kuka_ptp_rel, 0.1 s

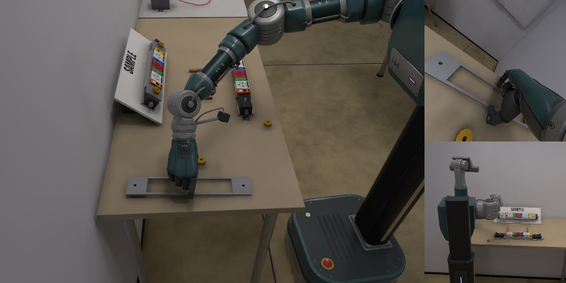R joints 80 10 -110 49 -47 45 116, 634 74 10, 0 0 -100, 12 99 0, 33, tips 15 14 111, 16 79 112, 7 45 65, -10 42 58, -22 41 53. Torso joints 640. Base. Camera 670 647 744, -11 -70 -70, -99 14 2

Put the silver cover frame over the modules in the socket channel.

PTP_REL {A1 0.79, A2 0.36, A3 -0.11, A4 0.91, A5 -0.07, A6 0.10, A7 0.72}
GRIP(17.4)
SET_thumb({thumb_x -0.1, thumb_y 1.0, thumb_z -0.5})
SET_index({index_x -0.3, index_y -1.0, index_z -1.0})
